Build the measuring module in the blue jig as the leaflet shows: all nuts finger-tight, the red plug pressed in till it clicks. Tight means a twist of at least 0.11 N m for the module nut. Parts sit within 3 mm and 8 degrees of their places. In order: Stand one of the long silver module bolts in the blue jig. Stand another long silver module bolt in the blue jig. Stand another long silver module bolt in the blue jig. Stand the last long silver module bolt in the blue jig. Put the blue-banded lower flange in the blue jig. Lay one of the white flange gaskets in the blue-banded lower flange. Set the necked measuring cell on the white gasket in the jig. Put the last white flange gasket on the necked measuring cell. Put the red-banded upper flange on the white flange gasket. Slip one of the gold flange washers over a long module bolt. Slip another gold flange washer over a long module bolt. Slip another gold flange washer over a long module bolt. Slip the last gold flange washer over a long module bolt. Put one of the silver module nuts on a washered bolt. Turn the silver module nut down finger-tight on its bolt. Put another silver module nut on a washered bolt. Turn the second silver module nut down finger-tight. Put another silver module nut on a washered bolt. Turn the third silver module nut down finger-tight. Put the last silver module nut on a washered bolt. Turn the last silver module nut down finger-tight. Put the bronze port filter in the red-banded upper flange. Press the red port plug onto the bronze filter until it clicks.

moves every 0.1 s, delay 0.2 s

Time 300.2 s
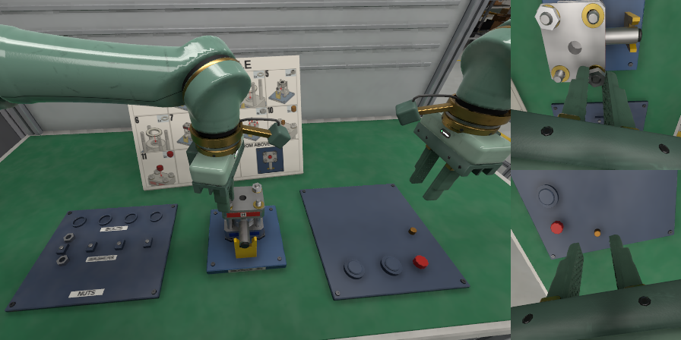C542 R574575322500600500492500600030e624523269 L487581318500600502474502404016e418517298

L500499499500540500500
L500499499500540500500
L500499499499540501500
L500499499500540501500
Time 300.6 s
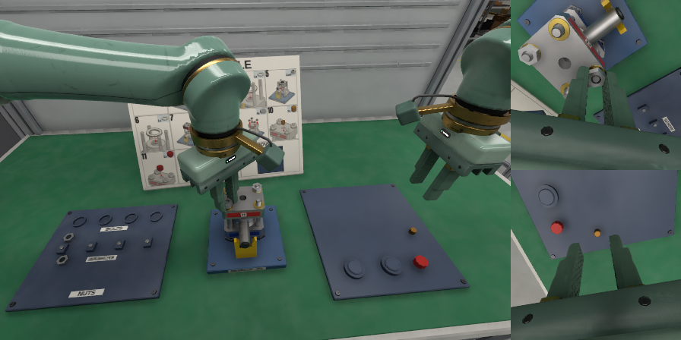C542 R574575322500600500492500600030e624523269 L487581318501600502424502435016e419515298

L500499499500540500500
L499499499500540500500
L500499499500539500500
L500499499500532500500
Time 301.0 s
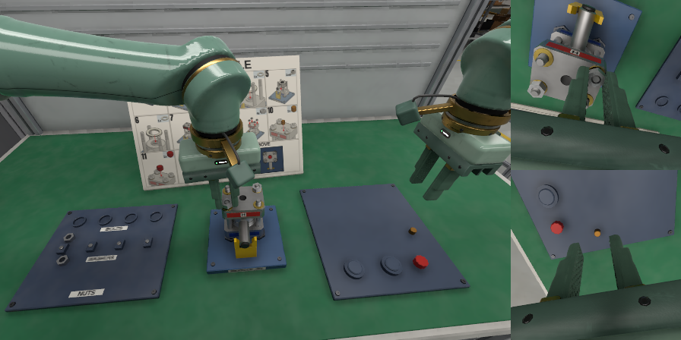C542 R574575322500600500492500600030e624523269 L487581318502600501401502489016e419514297

L500499499500517501500
hold
hold
L500499499500500500515
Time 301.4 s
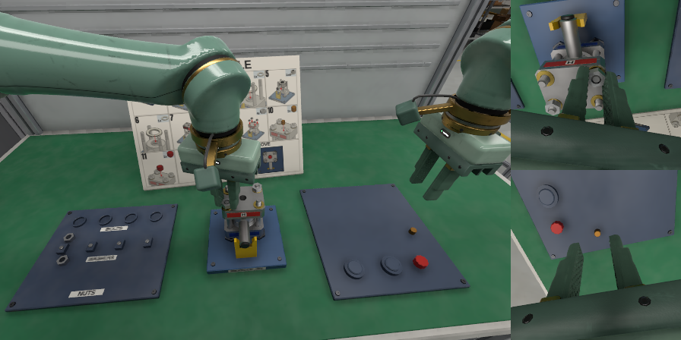C542 R574575322500600500492500600030e624523269 L488581319501600500403501526016e419513297

L500499499500500500510
hold
hold
L500500500
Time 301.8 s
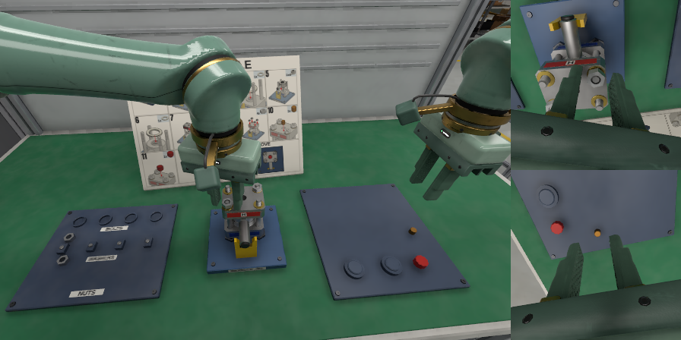C542 R574575322500600500492500600030e624523269 L488581319501600500403501526026e419513297

hold
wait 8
L500499499500494500500
L499499499500482500500
L499500499500473500500
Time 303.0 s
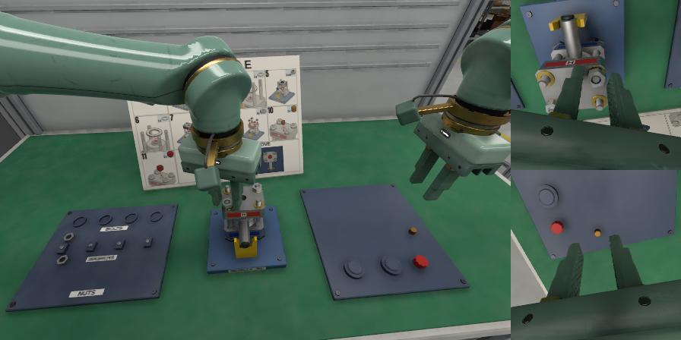C542 R574575322500600500492500600030e624523269 L488581319501600500403501526026e420513297

L500500499500469500500
L500499500500469500500
L500499500500469500500
L500500499500469500500
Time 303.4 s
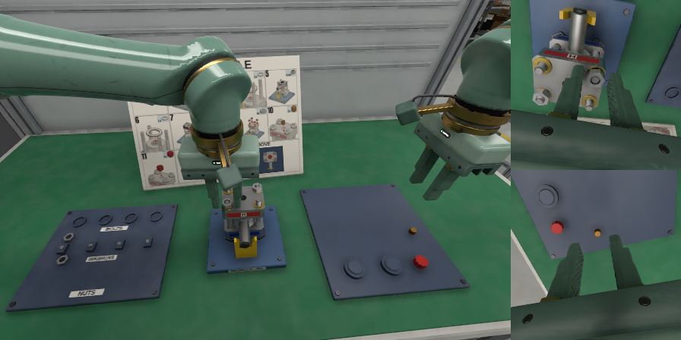C542 R574575322500600500492500600030e624523269 L487581318501600500400501491026e419513297

L499500499500469500500
L499500499500469500500
L500500499500469500500
L500499499500469500500
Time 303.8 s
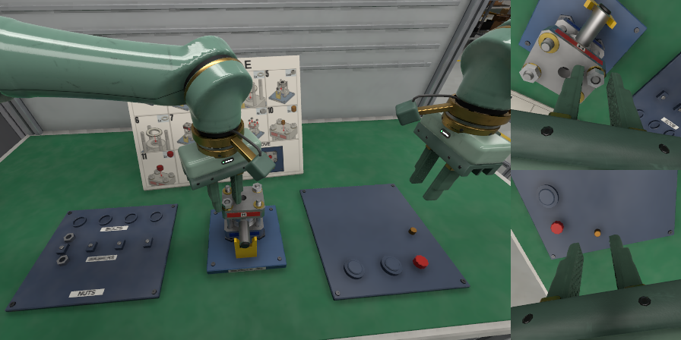C542 R574575322500600500492500600030e624523269 L487581318501600501415501447026e419514298

L500499500501469500500
L500499500501470500500
L500500499500470500500
L500500499500469500500
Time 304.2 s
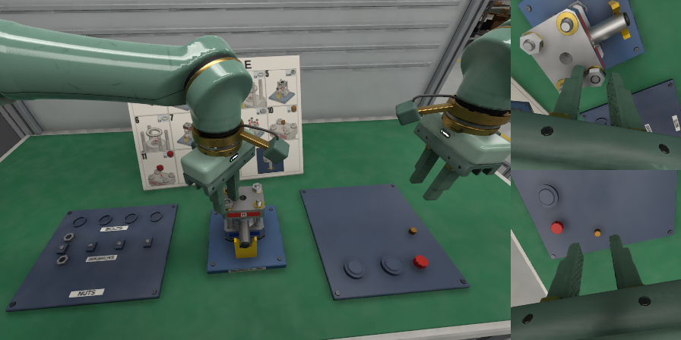C542 R574575322500600500492500600030e624523269 L487581318500600501448501415026e419515298

L500500499500469500500
L500499499500469500500
L499499500500469500500
L499500500500469500500
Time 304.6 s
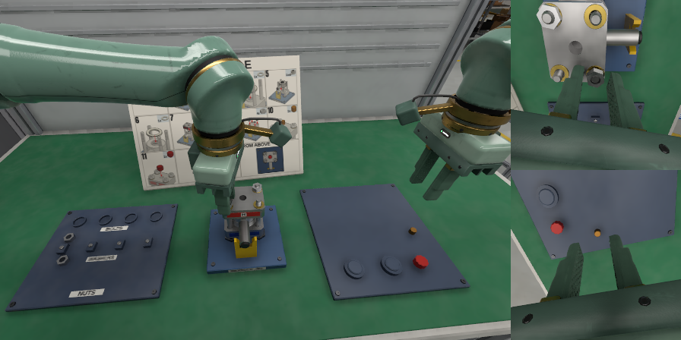C542 R574575322500600500492500600030e624523269 L488581318499600501491501400026e419517299

L500500499500469500500
L500499499500469500500
L500499499500469500500
L500500499500469500500
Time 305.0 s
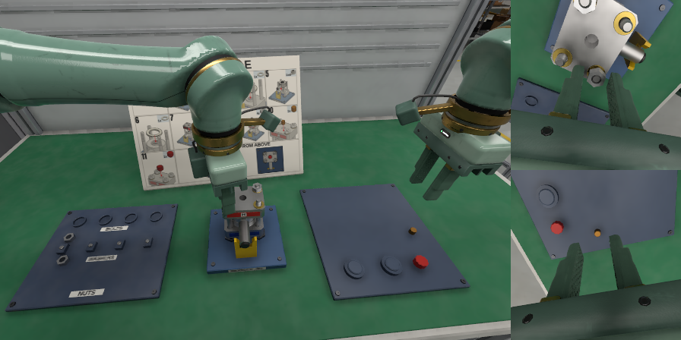C542 R574575322500600500492500600030e624523269 L488581318499600500537501407026e419518299

L500500499500470500500
L500500500501470500500
L500499500501469500500
L500499499500469500500
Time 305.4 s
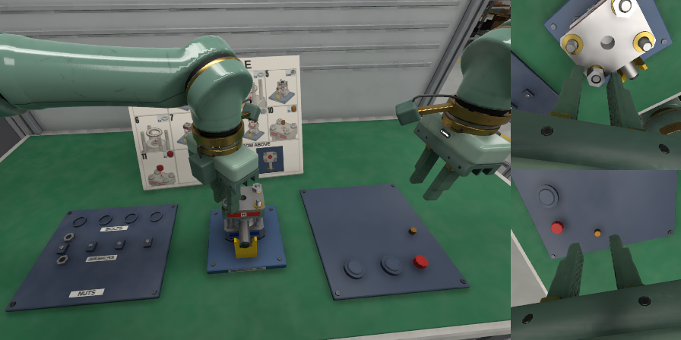C542 R574575322500600500492500600030e624523269 L488581317499600500575501434026e419520299

L500500499500475500500
L500500500500487500500
hold
hold
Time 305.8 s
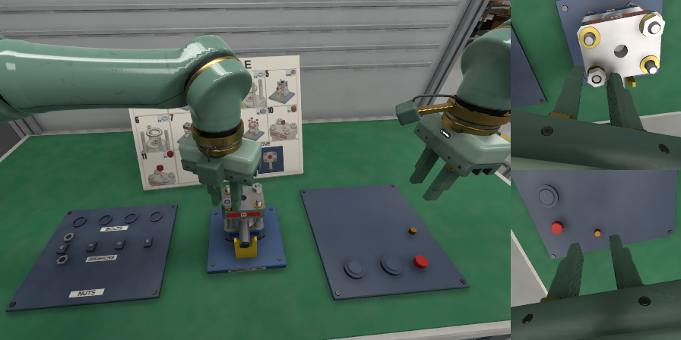C542 R574575322500600500492500600030e624523269 L488581318499600500596501471026e418522300

hold
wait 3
L500499499500500500495
hold
L500500499500500500495
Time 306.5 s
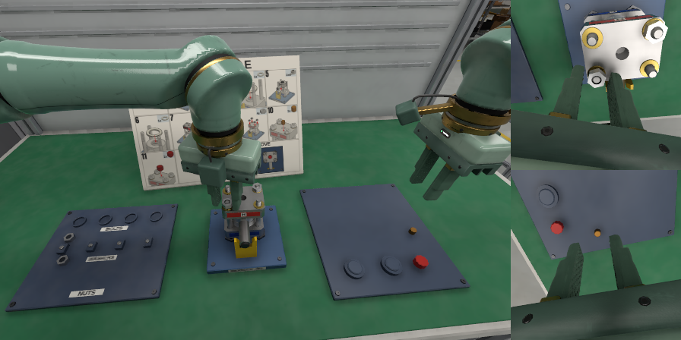C542 R574575322500600500492500600030e624523269 L488581318499600500597501474026e418522300

hold
L500500500500500500495
hold
L499500500500500500495
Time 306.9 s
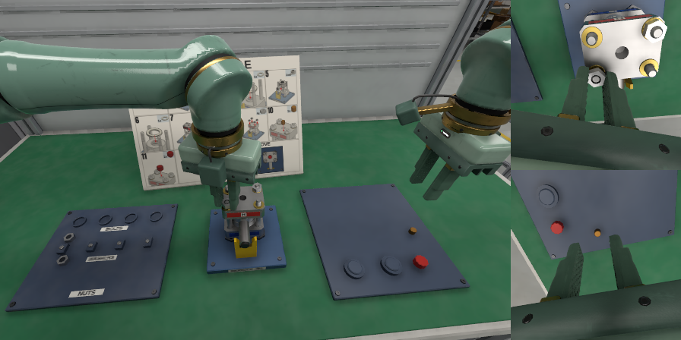C542 R574575322500600500492500600030e624523269 L488581318499600500597501474017e418522300

L499500500500500500504
hold
L500500499
hold
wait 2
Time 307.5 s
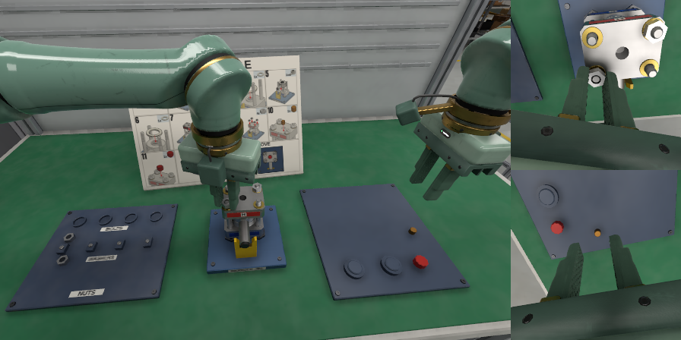C542 R574575322500600500492500600030e624523269 L488581318499600499597501474016e418522300

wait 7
L500499500500508500500
L500500500500523500500
L499500500500535500500
L499500499500539500500
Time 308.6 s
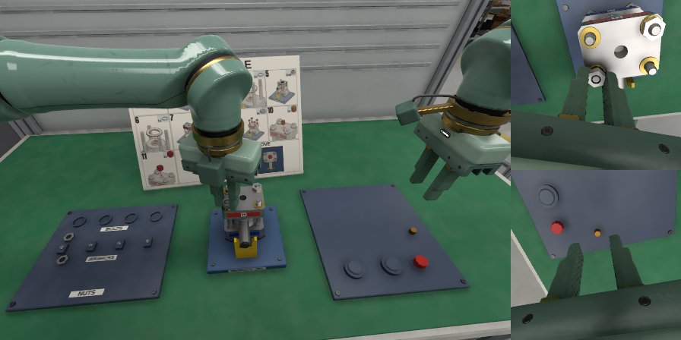C542 R574575322500600500492500600030e624523269 L488581318499600499594501465016e418522300

L499500499500540500500
L500500499500540500500
L500500499500540500500
L500500499500540500500
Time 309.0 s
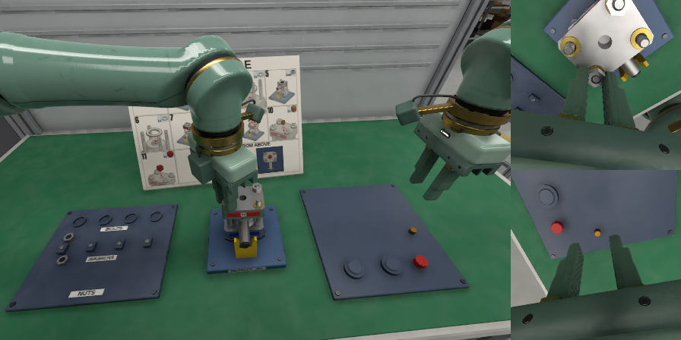C542 R574575322500600500492500600030e624523269 L488581318499600500559501419016e419519299

L499499500500540500500
L499499500500540500500
L500499499500540500500
L500499499500540500500
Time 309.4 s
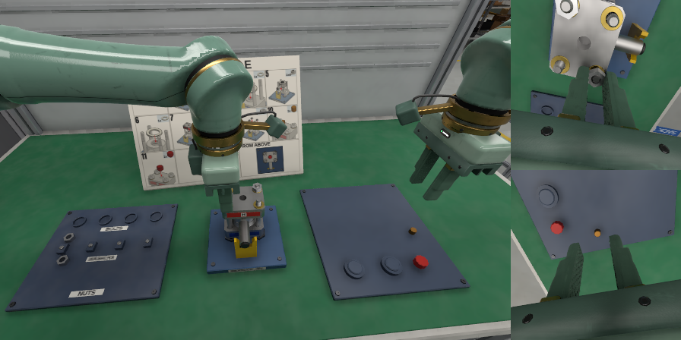C542 R574575322500600500492500600030e624523269 L488581318499600501503501400016e419517299

L500499499500540500500
L500499499500539500500
L500499499500539500500
L500499499500540500500
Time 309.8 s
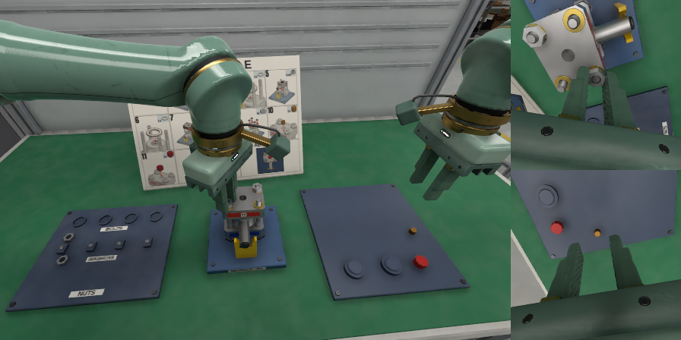C542 R574575322500600500492500600030e624523269 L487581318500600502446502416016e419515298

L500499499500540500500
L500499499500540500500
L500499499500540500500
L500499499500540501500
